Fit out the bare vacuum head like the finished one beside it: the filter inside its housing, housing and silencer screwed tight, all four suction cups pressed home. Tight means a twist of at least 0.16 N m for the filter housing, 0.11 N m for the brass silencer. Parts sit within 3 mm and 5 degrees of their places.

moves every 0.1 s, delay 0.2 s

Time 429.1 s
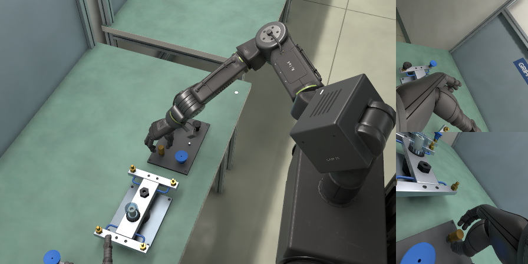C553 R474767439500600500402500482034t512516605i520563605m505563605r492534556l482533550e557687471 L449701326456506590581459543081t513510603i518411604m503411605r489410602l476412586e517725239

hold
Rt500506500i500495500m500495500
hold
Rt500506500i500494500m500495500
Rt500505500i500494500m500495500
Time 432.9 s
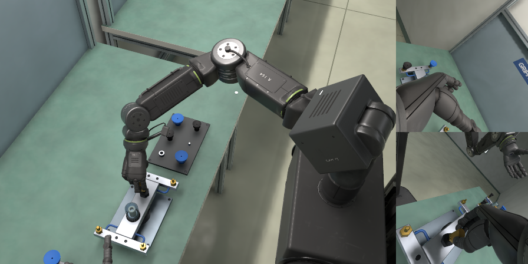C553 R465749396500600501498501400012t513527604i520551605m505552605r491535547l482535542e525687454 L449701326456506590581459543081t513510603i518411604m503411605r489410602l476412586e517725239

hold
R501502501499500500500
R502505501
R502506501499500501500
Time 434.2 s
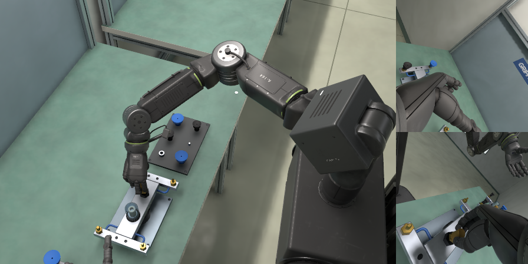C553 R465752396500600499498499400012t512527604i520551606m505552605r491536547l482535542e525689454 L449701326456506590581459542081t513510603i518411604m503411605r489410602l476412586e517725239

R501500500500544500500m500490496
R501500501499549500500e514470510
R501500501499551500500i497489496
R502501500499550500500e504472501
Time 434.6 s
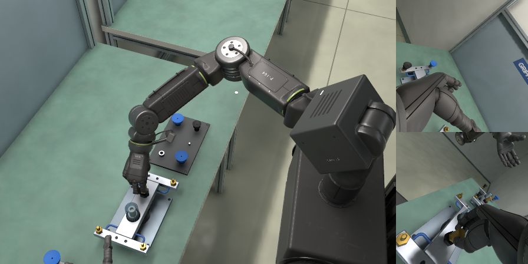C553 R465753396500600501467501406011t512528604i521550605m505552605r491536547l482535542e530684458 L449701326456506590581459542081t513510603i518411604m503411605r489410602l476412586e517725239

R502501500499550500500
R502501499499550500500
R501500500499551501500
R500500500499552502500
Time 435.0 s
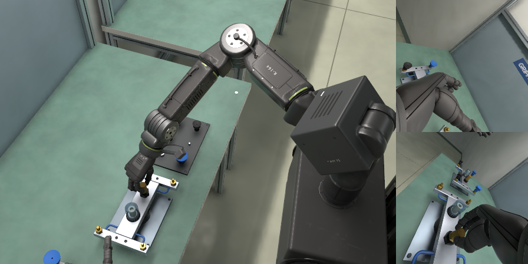C553 R465753396501600501422501437011t512528604i521550605m505552605r491536547l482535542e531678459 L449701325456506590581459542081t513510603i518411604m503411605r489410602l476412586e517725239

R500500501500553502500
R500500500500553502500e479514484
R500500501500553501500e472505477
R500501500500553501500e466494470
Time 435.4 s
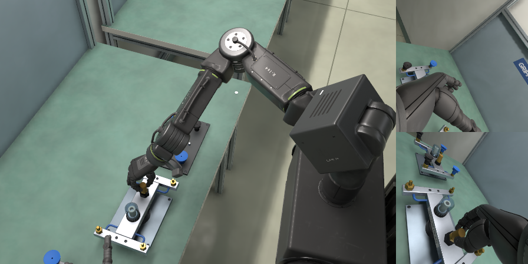C553 R465753396501600500401501488011t511528604i520550605m505552605r491536547l482535542e528684457 L449701326456506590581459542081t513510603i518411604m503411605r489410602l476412586e517725239

R500501500501553500500t505520492i497488495e461481461
R500501501501552500500e460471454
R501500501501552500500e462460447
R501500501501551500500e466457442
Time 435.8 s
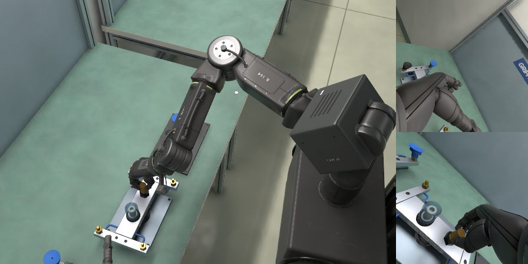C553 R465753395500600499410501543011t512528604i520550605m505552605r491536547l482535542e518679447 L449701326456506589581459543081t513510603i518411604m503411605r489410602l476412586e517725239

R501498501502539500500e476464452
R501496501e486474467
Re494485483
R501496502
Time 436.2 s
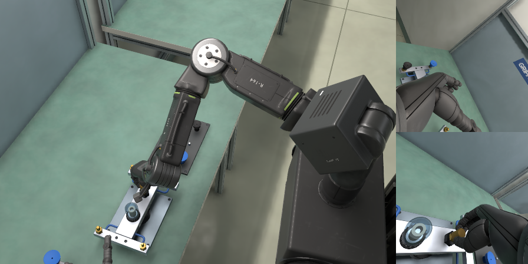C553 R465753395500600499441500581011t512528604i520550605m505552605r491536547l482535542e510668432 L449701326456506589581459543081t513510603i518411604m503411605r489410602l476412586e517726239

hold
hold
hold
Rt502512496i499493498m500495498
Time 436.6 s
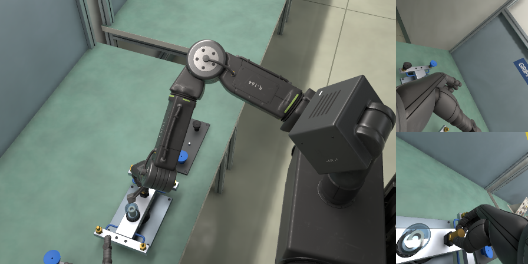C553 R465752395500600500446500584011t512527604i520550605m505551605r491536547l482535542e509666430 L449701326456506590581459543081t513510603i518411604m503411605r489410602l476412586e517725239

Rt500501500i500499500m500499500
Rt500499500i500501500m500501500
Rt500499500i500502500m500502500
R502499500t500499500i500502500m500502500
Rt500499500i500503500m500503500
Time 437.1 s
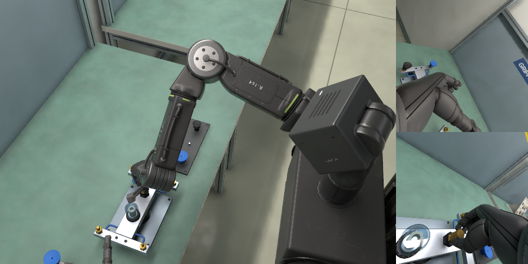C553 R465752396500600500446500584015t512524605i520551605m505552605r491536547l482535542e509666430 L449701326456506590581459542081t513510603i518411604m503411605r489410602l476412586e517725239

Rt500494500i500507500m500507500r500500501l500500501
Rr500498505l500498504
Ri500505500r500499504l500499503
Rr500498504l501499505
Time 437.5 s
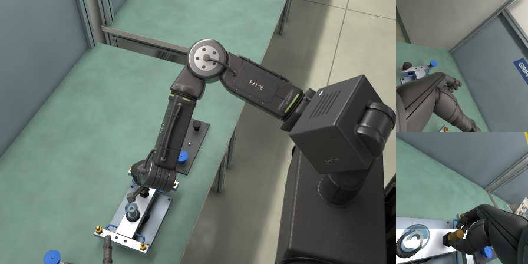C553 R465752396500600500446500584026t512520605i520558605m505559605r491535549l481534544e509666430 L449701326456506590581459542081t513510603i518411604m503411605r489410602l476412586e517725239

Rr500498503
Rr500499503l501499503
R500500501497490498500e504495504
R500501502491470493500l500500501
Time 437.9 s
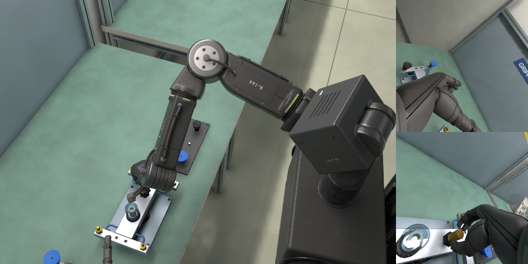C553 R465752396500600500446500584030t512518605i520560605m505560605r491533554l482533549e509666430 L449701326456506590581459542081t513510603i518411604m503411605r489410602l476412586e517725239

R499501502487449487500r500501501e527504543
R498501503486436481500e530512548
R498501502488430478500
R496500501491428477500
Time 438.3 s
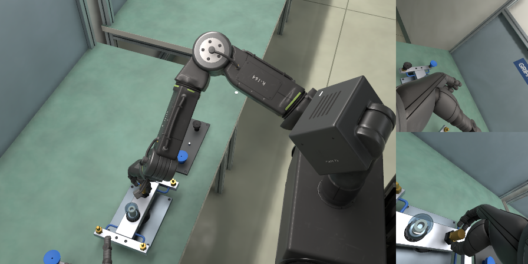C553 R465753395515599493417516554030t512518605i520560605m505560605r491534555l482533550e515666440 L449701326456506590581459542081t513510603i518411604m503411605r489410602l476412586e517725239

R496500498495427480500
R498499496498427487500
R500499496499426494500e497516501
R502499497499427498500
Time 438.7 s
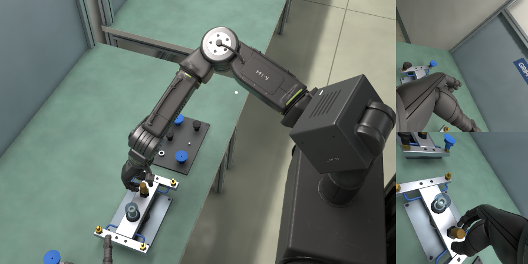C553 R465753396538592510410540480030t512518605i520560605m505560605r491534555l482533550e517671444 L449701326456506590581459543081t513510603i518411604m503411605r489410602l476412586e517726239

R504499497499427500500
R504499498499427500500
R505499498499427500500e495517497
R505500499499427500500e494515495
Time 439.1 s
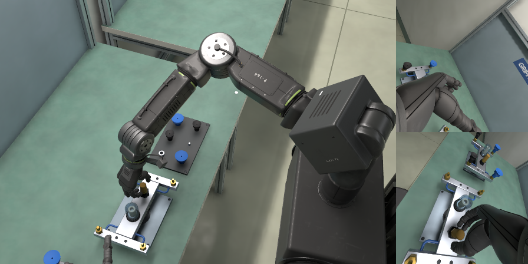C553 R465753395521591535452541422030t512518605i520560605m505560605r491534555l482533550e517676445 L449701326456506590581459543081t513510603i518411604m503411605r489410602l476412586e517726239

R505500500499427500500e493507492
R505500501500427501500e491506490
R505499502500427501500e492505491
R505499502500427500500e491493487
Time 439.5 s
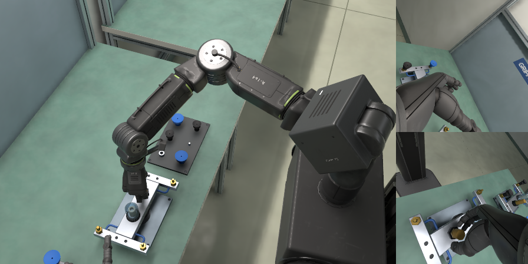C553 R465753396490591539522541411030t512518605i520560605m505560605r491534555l482533550e515679443 L449701326456506590581459543081t513510603i518411604m503411605r489410602l476412586e517726239

R504499503500427500500e491487486
R503500503500427500500e491481484
R503499504500427500500e492479484
R502499505500427500500e495482488
